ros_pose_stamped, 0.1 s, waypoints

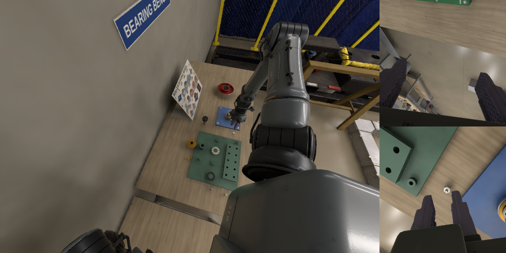R 82 -604 987, -8 19 -98, 76 -62 -18, 25. L 200 188 1239, -53 37 -76, -15 -93 -35, 94. Base. Head -66 60. Camera 187 -61 1764, 20 -45 -87, -91 -41 0
right_pose: {position: {x: 0.0822, y: -0.6041, z: 0.9870}, orientation: {x: -0.900, y: -0.424, z: -0.004, w: 0.103}}
right_gripper: {position: 0.0255}
left_pose: {position: {x: 0.2004, y: 0.1884, z: 1.2392}, orientation: {x: -0.938, y: 0.022, z: 0.288, w: 0.192}}
left_gripper: {position: 0.0940}
base: {forward: 0.0000, left: 0.0000, turn_left: 0.000}
head: {pan: -1.151, tilt: 1.052}

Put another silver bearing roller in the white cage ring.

right_pose: {position: {x: 0.0601, y: -0.4952, z: 0.9856}, orientation: {x: -0.963, y: -0.205, z: 0.036, w: 0.170}}
left_pose: {position: {x: 0.2003, y: 0.1885, z: 1.2392}, orientation: {x: -0.939, y: 0.023, z: 0.288, w: 0.188}}
base: {forward: 0.0004, left: 0.0004, turn_left: 0.000}
head: {pan: -1.149, tilt: 1.051}
